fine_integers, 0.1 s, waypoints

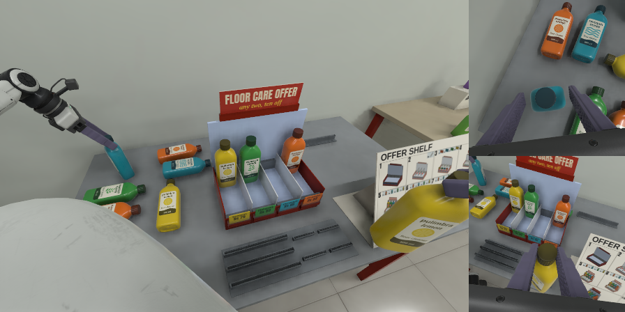R 468 -117 385, 32 67 -67, 90 -44 -1, 32. L 300 737 184, 42 -6 -90, -16 -99 0, 78. Base. Head 36 42. Camera 138 49 590, 60 44 -67, 59 -81 0
46811,-11718,38536,-21457,-13420,-9477,3238,30005,73687,18352,30254,-2402,6784,7768,0,0,0,6285,7330

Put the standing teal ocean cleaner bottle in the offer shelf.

46755,-11805,38725,-21556,-13353,-9476,49,29880,73697,18451,30336,-2400,6435,4982,-1,-2,3,6154,7324
